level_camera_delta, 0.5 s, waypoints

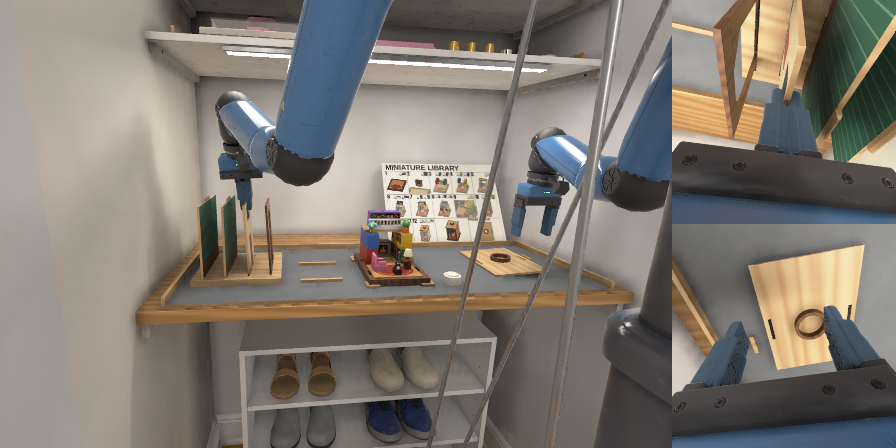R 514 208 896, -1 100 8, -99 0 -15, 76. L -216 148 855, 2 97 26, -99 5 -14, 4. Base. Camera 328, 1 22 98, 100 -2 0

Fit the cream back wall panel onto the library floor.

R500500500500500500499 L500488500500500500498 B500500500
